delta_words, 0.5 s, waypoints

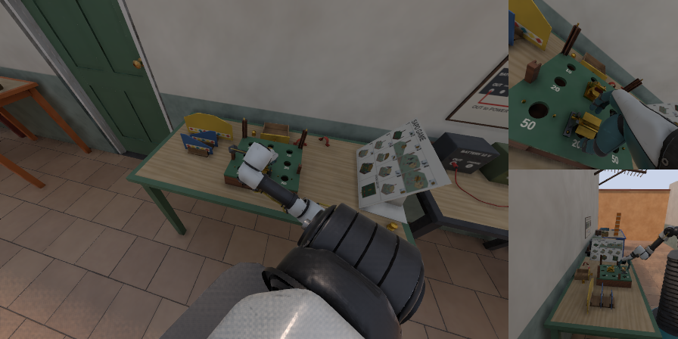R 56 548 511, 4 99 11, 35 -11 93, 58, tips 15 10 124, 24 83 125, 6 83 125, -10 40 65, -21 39 59. Base. Head -46 46. Camera 665, 3 74 67, 100 -3 0

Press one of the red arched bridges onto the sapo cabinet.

R right 6 up 63 away 31 ccw 2 open 1t500500500i501501499m500500500r500501500l500500499 B500500500
